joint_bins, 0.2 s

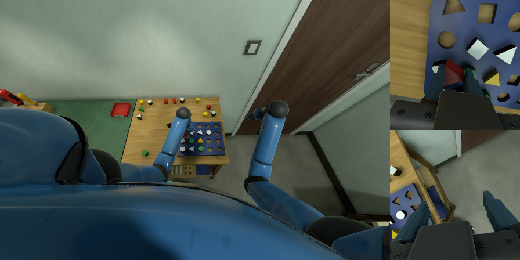R joints 0 17 113 0 -104 0, 586 -215 1030, 43 -1 -90, 0 -100 0, 94. L joints -6 7 100 0 -107 24, 471 178 870, 0 0 -100, 31 -95 0, 33. Torso joints 728. Base. Camera 95 17 1636, 48 13 -87, 25 -97 0

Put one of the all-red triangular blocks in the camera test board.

128 128 128 128 128 128 255 108 143 108 127 132 157 64 128 128 128 128
